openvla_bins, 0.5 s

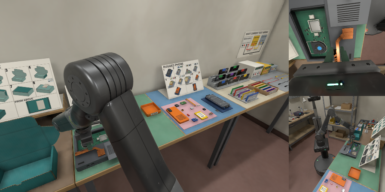R -280 253 704, -3 83 56, 45 51 -73, 22. Base. Camera 659, 0 -85 -52

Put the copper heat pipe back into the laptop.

129 129 128 128 128 128 52 128 128 128
